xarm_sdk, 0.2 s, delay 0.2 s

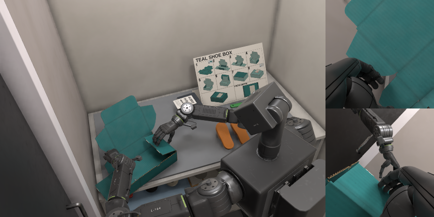R 555 96 98, -3 55 -83, -5 83 55, 66, tips 13 0 105, 18 79 105, 3 79 105, -10 80 102, -23 79 90. L 598 334 110, 34 0 -94, -94 0 -34, 40, tips 13 -13 104, 18 -66 105, 3 -66 105, -11 -65 102, -23 -67 91. Base. Camera -301 579 1203, 64 -38 -67, -57 -81 -9
right.set_servo_cartesian([554.6, 96.3, 98.5, 146.4, 0.3, -176.5])
right.set_gripper_position(699)
right.move_thumb(12.7, -0.1, 104.5)
right.move_index(18.2, 78.9, 104.9)
right.move_middle(3.2, 78.8, 105.0)
right.move_ring(-10.4, 79.6, 102.2)
right.move_little(-23.0, 78.9, 90.2)
left.set_servo_cartesian([598.1, 333.7, 110.3, -160.3, 0.3, -90.0])
left.set_gripper_position(420)
left.move_thumb(13.2, -13.3, 104.1)
left.move_index(17.9, -65.6, 105.0)
left.move_middle(3.0, -65.8, 105.1)
left.move_ring(-10.6, -65.4, 101.8)
left.move_little(-22.9, -67.5, 91.4)
base.move(0.0, 0.0, 0.0)

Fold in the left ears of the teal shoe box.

right.set_servo_cartesian([554.8, 96.3, 97.5, 146.5, 0.3, -176.5])
right.set_gripper_position(685)
right.move_thumb(12.8, 0.1, 104.5)
right.move_index(18.2, 78.7, 105.0)
right.move_middle(3.3, 76.1, 105.1)
right.move_ring(-10.4, 79.7, 102.4)
right.move_little(-23.2, 80.2, 90.2)
left.set_servo_cartesian([638.1, 361.7, 87.5, -156.7, 0.0, -86.7])
left.move_thumb(13.1, -13.4, 104.1)
left.move_index(18.0, -65.6, 105.0)
left.move_ring(-10.8, -65.6, 102.1)
